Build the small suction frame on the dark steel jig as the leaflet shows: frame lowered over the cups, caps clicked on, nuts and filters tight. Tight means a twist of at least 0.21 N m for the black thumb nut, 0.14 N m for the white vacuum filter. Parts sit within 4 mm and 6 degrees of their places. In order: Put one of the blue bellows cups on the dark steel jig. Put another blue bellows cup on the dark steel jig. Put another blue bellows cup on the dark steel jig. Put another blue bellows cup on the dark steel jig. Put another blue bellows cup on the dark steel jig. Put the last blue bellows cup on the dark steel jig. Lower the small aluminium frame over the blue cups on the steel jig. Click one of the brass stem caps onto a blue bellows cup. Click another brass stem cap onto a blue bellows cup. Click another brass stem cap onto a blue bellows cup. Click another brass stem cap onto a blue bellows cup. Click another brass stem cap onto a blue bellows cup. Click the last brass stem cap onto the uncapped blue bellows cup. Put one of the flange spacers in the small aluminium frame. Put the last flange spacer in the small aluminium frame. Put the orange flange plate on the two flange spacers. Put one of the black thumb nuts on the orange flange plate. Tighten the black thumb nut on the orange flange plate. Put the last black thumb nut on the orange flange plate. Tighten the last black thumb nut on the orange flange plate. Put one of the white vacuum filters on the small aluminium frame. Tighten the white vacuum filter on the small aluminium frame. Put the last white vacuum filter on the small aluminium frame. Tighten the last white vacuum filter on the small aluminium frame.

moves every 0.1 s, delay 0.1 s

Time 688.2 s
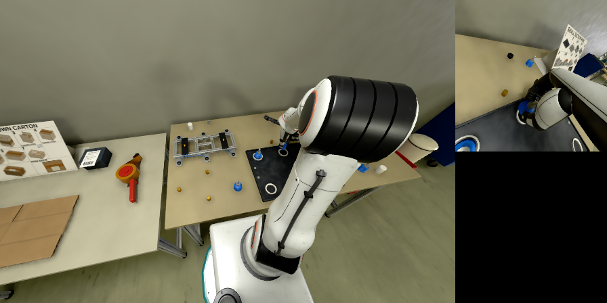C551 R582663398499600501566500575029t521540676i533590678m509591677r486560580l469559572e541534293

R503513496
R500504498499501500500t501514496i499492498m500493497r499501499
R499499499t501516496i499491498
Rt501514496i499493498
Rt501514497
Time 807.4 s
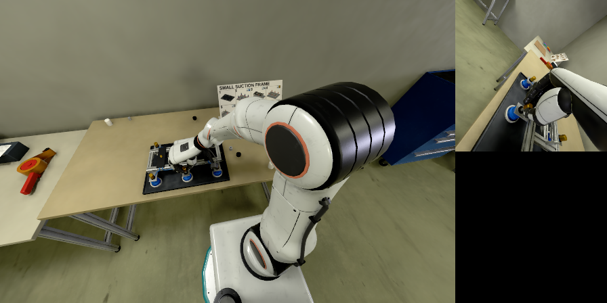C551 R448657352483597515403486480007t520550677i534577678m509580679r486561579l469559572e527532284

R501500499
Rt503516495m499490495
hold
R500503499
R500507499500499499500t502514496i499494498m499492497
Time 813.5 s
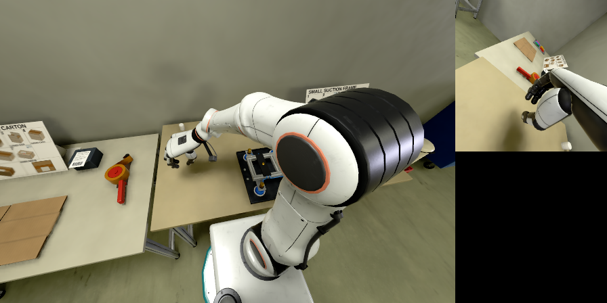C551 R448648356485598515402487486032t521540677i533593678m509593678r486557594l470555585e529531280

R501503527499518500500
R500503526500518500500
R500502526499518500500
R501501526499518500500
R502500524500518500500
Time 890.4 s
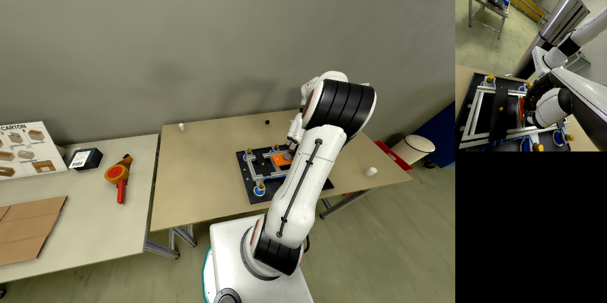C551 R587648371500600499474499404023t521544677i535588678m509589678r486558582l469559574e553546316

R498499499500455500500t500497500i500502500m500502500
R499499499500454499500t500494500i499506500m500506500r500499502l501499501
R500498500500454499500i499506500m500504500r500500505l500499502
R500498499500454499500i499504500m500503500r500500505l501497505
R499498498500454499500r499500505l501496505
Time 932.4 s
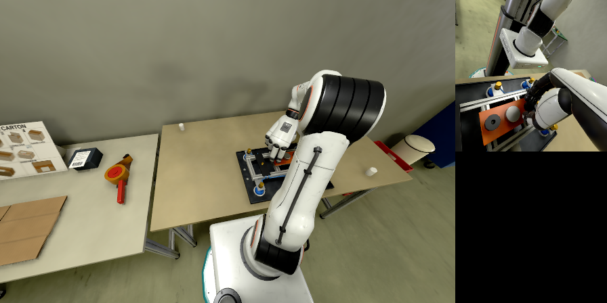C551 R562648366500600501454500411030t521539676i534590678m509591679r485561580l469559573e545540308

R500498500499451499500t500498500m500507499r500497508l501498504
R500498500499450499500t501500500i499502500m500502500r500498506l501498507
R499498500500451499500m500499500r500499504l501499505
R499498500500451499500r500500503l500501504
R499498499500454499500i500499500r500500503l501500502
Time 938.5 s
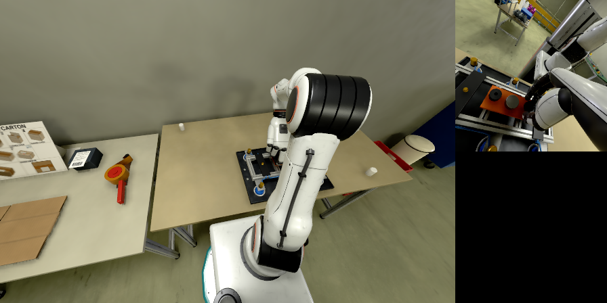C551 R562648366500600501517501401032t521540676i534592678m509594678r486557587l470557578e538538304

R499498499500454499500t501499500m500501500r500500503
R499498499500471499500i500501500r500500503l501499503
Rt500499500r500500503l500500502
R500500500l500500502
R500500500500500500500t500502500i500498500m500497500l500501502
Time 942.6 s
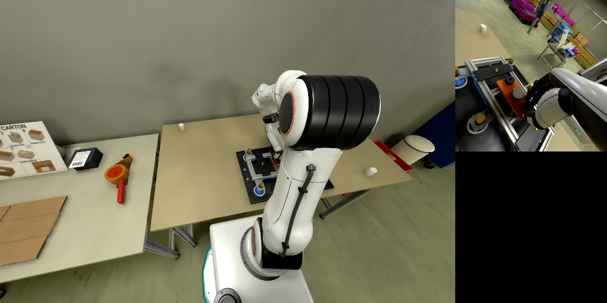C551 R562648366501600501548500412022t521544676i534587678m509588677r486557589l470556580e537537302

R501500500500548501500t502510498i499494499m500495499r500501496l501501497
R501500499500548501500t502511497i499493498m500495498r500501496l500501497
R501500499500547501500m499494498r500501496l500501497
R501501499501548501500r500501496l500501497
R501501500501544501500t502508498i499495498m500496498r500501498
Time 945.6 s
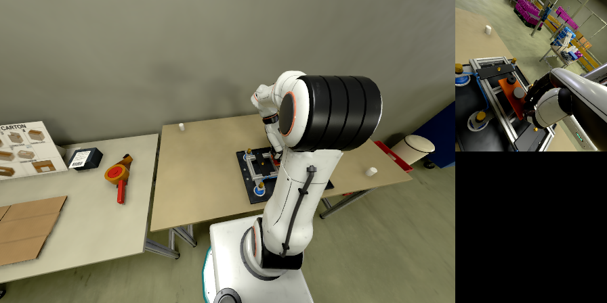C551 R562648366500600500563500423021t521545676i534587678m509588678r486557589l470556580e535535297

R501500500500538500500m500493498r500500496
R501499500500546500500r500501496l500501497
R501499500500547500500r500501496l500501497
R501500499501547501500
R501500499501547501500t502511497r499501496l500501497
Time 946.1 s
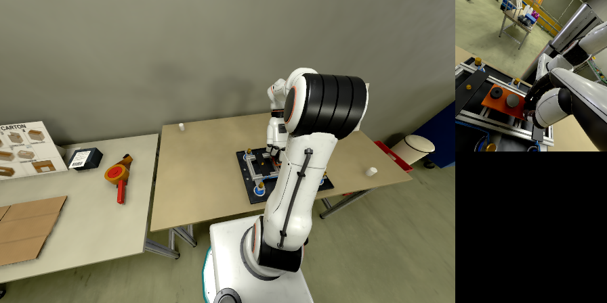C551 R562648366501600500486500401021t521546676i534587678m509588678r487558583l470557575e542540308

R501499499501547501500
R500499499501544501500t502509498i499495499m500495498
R500499499501529501500t500503499i500498499m500498499r500500501l500500501
R500498500501509501500t499500500i500501500m500501500r501500502l501499502
R500499500501483501500t500499500m500501500
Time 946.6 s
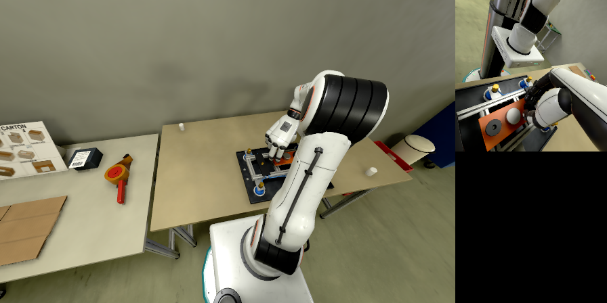C551 R562648366500600499432499427022t521544676i535588678m509589678r486558582l469558574e548540307

R500500500501462500500t500498500i500502500m500502500r500500501
R499500500501454499500t500497500i500502500m500502500
R499500499500452499500t500494500i500506500m500506500r500499502l500500501
R500500499499451499500i499506500m500506500r499500505l500500504
R500500499499451499500i499504500m500504500r499500505l500499505
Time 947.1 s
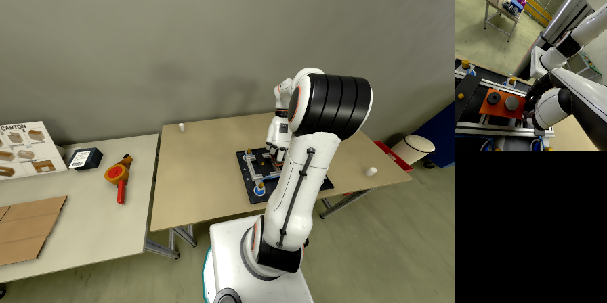C551 R562648366500600501506501400035t521539677i534594678m509595678r486557585l470557576e540539306

R499499499499452499500m500500499r499500505l500499505
R499499499500455499500t500504500i500496500m500496499r500499507l501498506
R500500499500470499500t500505500i500494500m500494500l501499505
R501500499500487499500t500505500i500494500r500500503
Rt500504500i500494500m500495500
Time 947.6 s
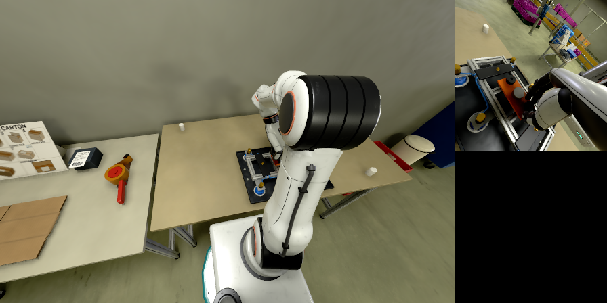C551 R562648366500600500564500423028t521542677i534591678m509591678r486557594l470555584e535535297

Rt500499500i500494500m500494500
Ri500494500m500498500
Rt500501499i500498499
Rt501507498i499497498m500497498r500500499l500500499
Rt501511498i499495498m499495498r500500496l500500496
R500499500500503500500l501500496
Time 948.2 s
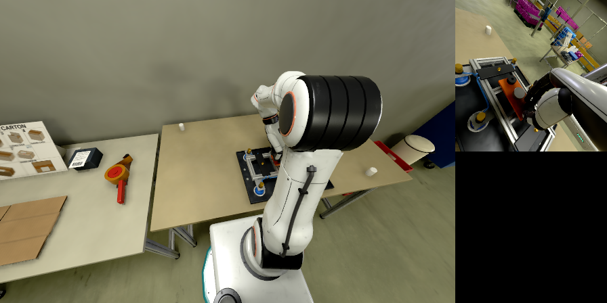C551 R562648366500600500565500424022t521543676i534585678m509588678r486557592l470555583e535535297

R500499500500520500500t501508499r500500496l501501496
R500499499500538500500m500495498r500500496l501501496
R500499500500546501500t501508498r500500496
R500499500500548501500t501509497i499494498m500494497r500501496l501501497
R500499500500548501500t501510497m500493497r500501496l500501497
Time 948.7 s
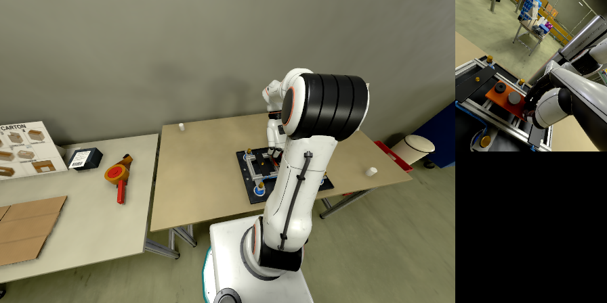C551 R562648366501600500504500400021t521545676i534586678m509589678r486557586l470557577e540539307

R500499499500547501500t501510497i498493498r500501496l500501497
R500498499501546501500r500501496l500501497
R500498500501544501500t500508498i499495498m500494498r500501498
R499498500501529501500t500502499i500498499m500498499r500500501l500500501
R499498499501508501500t500499500i501500500m500501500r500499502
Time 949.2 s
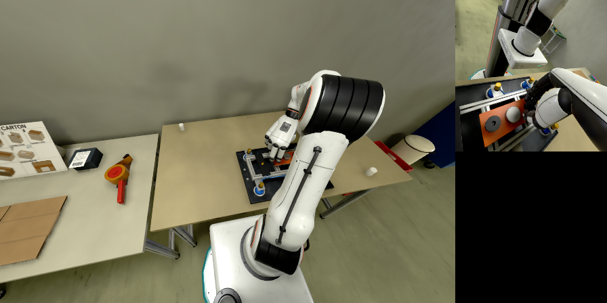C551 R562648366501600498434499425021t521545676i534586678m509589678r486558581l470558573e547540308

R499498499502482500500t500499500i500501500m500501500
R499498500501461500500t500499500i500502500m500502500r500500501
R499499500500452500500t499498500i499502500m500503500
R500500500500450500500t499494500i499507500m500505500r500500502l501499502
R500499499500450499500t500496500i499508499r499501505l501498505
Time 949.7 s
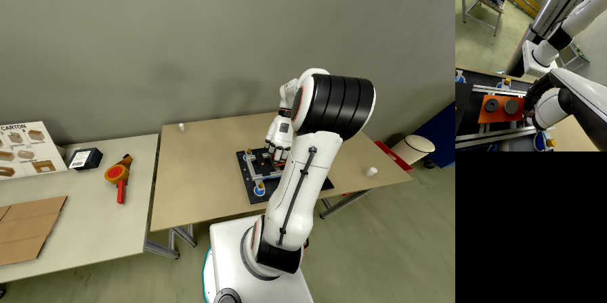C551 R562648366499600501488501401030t521541676i534591678m509593678r486557584l469558576e542539307

R499499498499450499500r500500506l500498506
R499499499499450499500i500502500r500500506l500499505
R499499499499453499500i500499500r500500503
R499499499500471498500r500500503l501500503
R500499499500489499500i500499500
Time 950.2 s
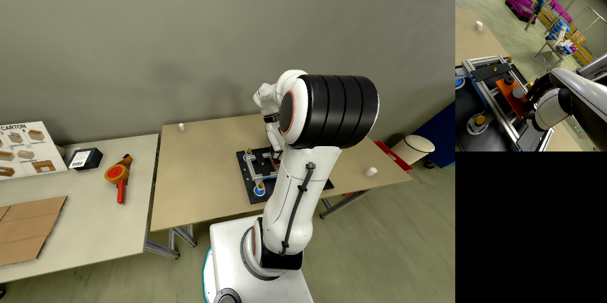C551 R561648366499600500562501421036t521538676i534596678m509595678r486557591l470556582e535535298

Rr500500502
Rt500501500i500498500m500496499
Rt500503500i500496500m500494499
Ri500496500
Rt500503500i500496500m500496500
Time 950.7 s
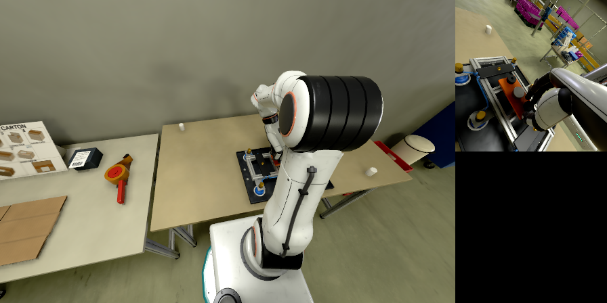C551 R561648366500600500565500424029t522541676i534592678m509590677r486557594l470556584e535535296

Rt500503500i500496500m500496500
Ri500496500m500501500
Rt500503500i500495500
Rt500503500i500501500
R500499500500503500500t500499500i500499499m500499500
R500500500500520500500t500503499i499497499m500497499r500500499l500500499
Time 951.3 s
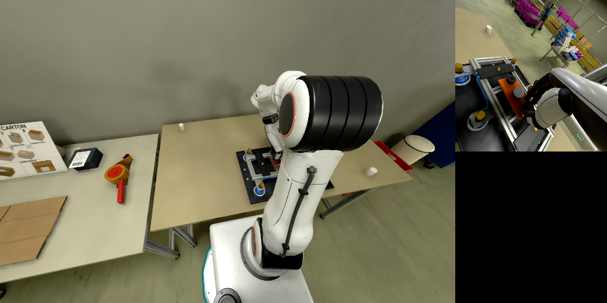C551 R561648366500600500565500424025t522544676i534589678m509590678r486557594l470556584e535535297

R501500499500538500500t500508498i499494499m499495499r500500496l500500496
R501500500500546500500t501510498i499494499m499495499l501500496
R501500500500548500500t501510497i499494498m500495498r500500496l501501496
R501500500500547501500r499500496l501501496
R501500499500547501500t502510498i499493498m500494498r499500496
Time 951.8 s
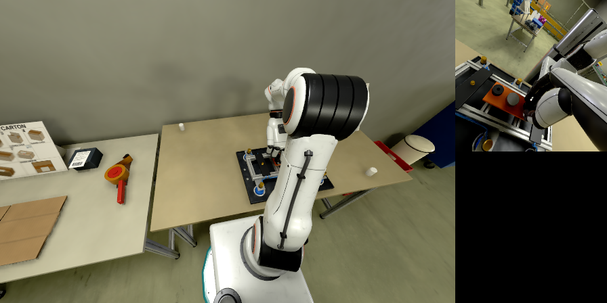C551 R562648366501600500504500400021t521546676i534587678m509588678r486557589l470556580e540539307

R501500499501547501500r500501496l500501497
R501500499501543501500t501507499i499495499m500496499
R501500499501528501500t500502499i499498499m500499499r500500501l501500500
Rt500500499i500501500m500501500l500499502
R500500499501484501500t500499500i500502500m500501500
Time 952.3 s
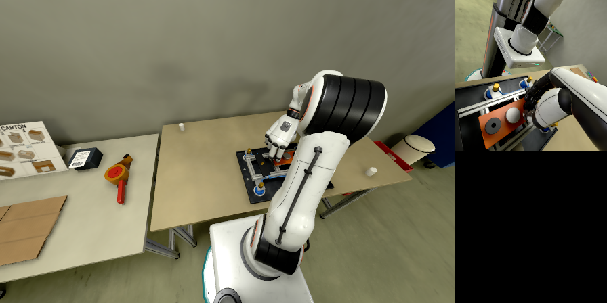C551 R562648366501600499431499427022t521545676i534588678m509589677r486558585l470557577e548540307

R500500499501463500500t500498500i500502500m500502500r500500501l500500501
R499500500501454500500t500497500i500502500m500503500
R499500499500452500500t500496500i500503500m500504500
R499500499499453499500t500498500i500503500
R499499499500453498500t500498500i500504500m500502500r500500503l500500502
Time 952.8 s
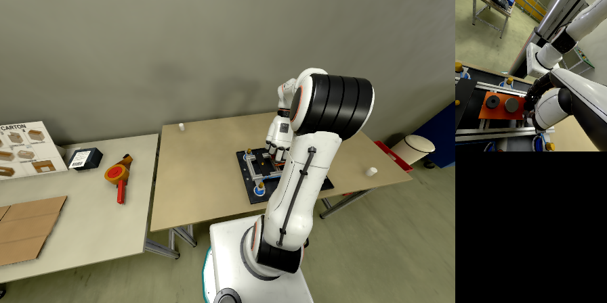C551 R562648366499600501495501400030t521541676i534592678m509593677r486557587l470557578e540539307

R499499499500452499500t500498500m500501500l501498504
R499499499499456499500t500501501i499497500m500498500r500500506l501499506
R499499499499471499500t501503501i499495500m500496500
R499499499500488499500i500495500m500496500
Rt500505500i500495500m500496500
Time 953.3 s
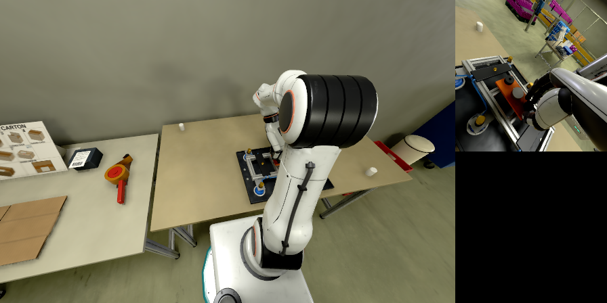C551 R562648366500600500561500421028t521542677i533590678m509591678r486557593l470555584e535535297

R500500500500499500500t500505500i500495500m500496500
Rt500500499i500499500m500496500
Rt500503499i499498499m500499499
Rt501508497i499496498m500497498r499500497l500500497
Rt501513497i499493498m500496498r500500496l501500496
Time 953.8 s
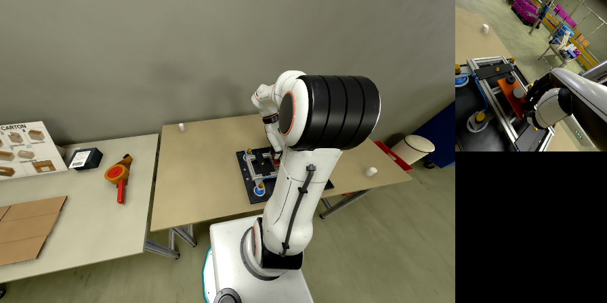C551 R562648366500600500563500422023t521544676i534588678m509589677r486557593l470556584e535535297

R500499499500503500500t501510498i499494499r500500496
R501499499500519500500r500500496l501501496
R501499499500537500500i499494498r500500496
R501499500500545500500t501511497m499495498r500501496l501501497
R501500500500545500500t501512497r500501496l500501497
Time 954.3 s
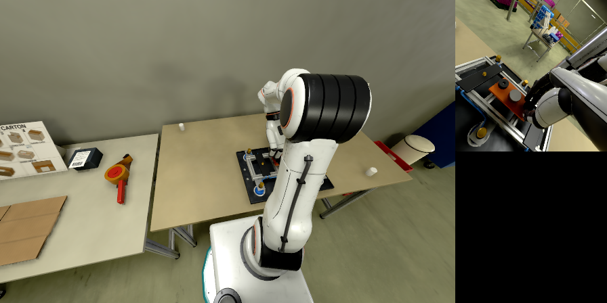C551 R562648366501600500529500404022t521545676i534588678m509588677r486557587l470557578e537537302

R501500499500544501500r499501496l500501497
R501499499501545501500t502511497r499501496l500501497
R501499498501545501500r499501497l500501497
R501499498501542501500t501508498i499495499m500497499r500501498
R501499499500528501500t500503500i500498500m500499500r500500501l500500501
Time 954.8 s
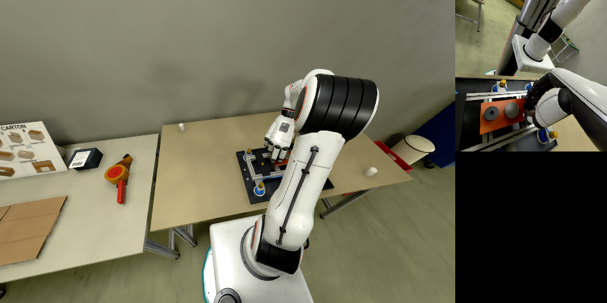C551 R562648366501600499441500419022t521545676i534588678m508588677r486559581l469559573e547540308

R500498499501509501500t500499500i500501500m500501500
R499499498501484500500i500501500m500501500
R498499498501463500500t500498500i500502500m500502500
R498500500500454500500t500498500i500503500m500503500
R499500500500453500500t500495500i500506500m500505500r500499502l501499502
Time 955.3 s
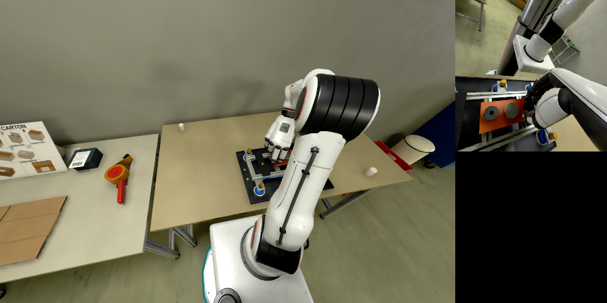C551 R562648366500600501473500404027t521542677i534590678m508591678r486558582l469558575e543540308

R499499500500453499500t500495500r500499503l500500504
R500499499500454499500l501498507
R500499499499453499500t500499500r500500503
R499499499499456499500r500500503l501498504
R499499499500473499500m501500500r500500503l500500502
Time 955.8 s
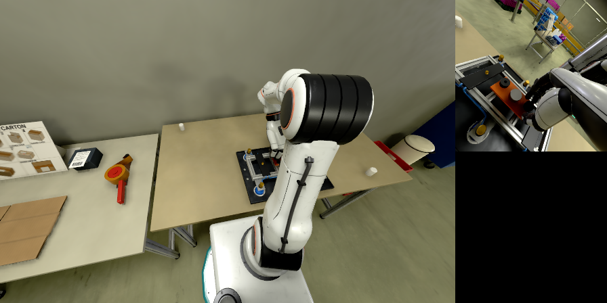C551 R562648366499600500556500417036t521538677i534595678m508595678r486557588l470556582e535535299

Rr500500503l500500502
R501499500500499499500r500500503
Rt501503500i500496500m500498500r500500505
Rt501506500i500494500m500496500
Ri500494500m500496500r500500502
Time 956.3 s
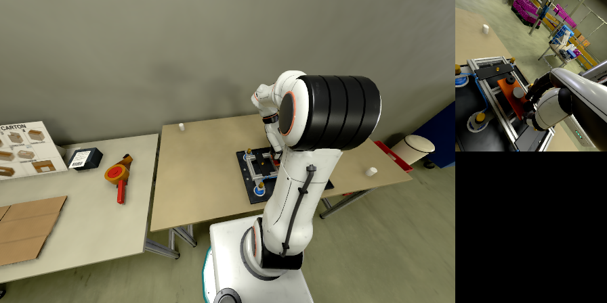C551 R562648366500600500563500422031t521540677i534592678m509593678r486557594l469556584e535535297

Rt500505500i500494500m500495500
Rt500504500i500494500m500496500
Rt499500500i499499500m500495501
R500500500500503500500t500501499i499497499m499500500
R500500500500519500500t500506498i499495498m500499499r500500499
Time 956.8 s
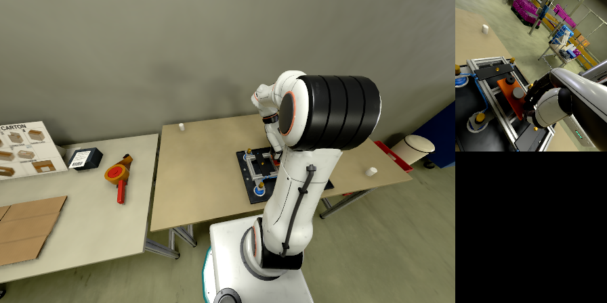C551 R562648366500600500561500421024t521543677i534588679m509588679r486557594l469556584e535535298

R500501500500536500500t501511497i499493498m500497498r500500496l501500496
R501500499500544500500t501513497i499492498m500495498l501501496
R501500499500545501500t502512497r500500496
R501500499500545501500r500500496l501501497
R501500499501545501500t503512497i498493498r500500496l501501497
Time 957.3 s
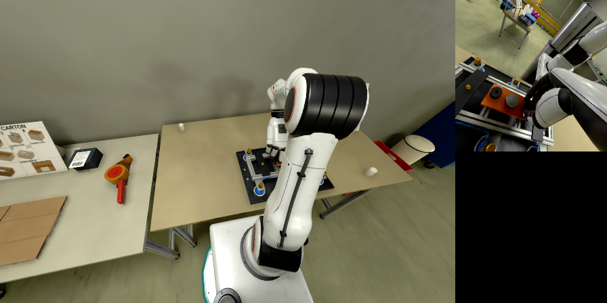C551 R562648366501600500495500400020t520545676i535586678m509588678r486557589l470557580e540539307

R501500499501544501500r500501496l500501497
R502500499501541501500t502509498i499495498r500500498
R501500499501528501500t501503499i500498499m500499499r500500501l500500501
R501499498501509501500t500499500i501500500m500501500
R500499498501484501500t500498500i500501500m500501500r500500502
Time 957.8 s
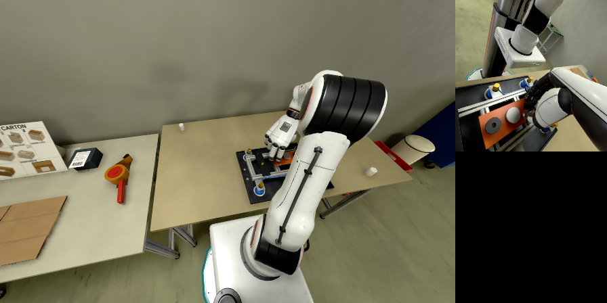C551 R562648366500600499434499425022t520544676i535587678m509589678r486557587l470558578e548540307

R500500499501464500500t500498500i500502500m500502500
R499500500500455499500t500498500i500503500m500503500
R499499500500453499500t500495500i500507500m500506500r500500501l500499501
R499499499500454500500i499507500r500500503l500500502
R499499499500454499500t501497500m500503500l500500502
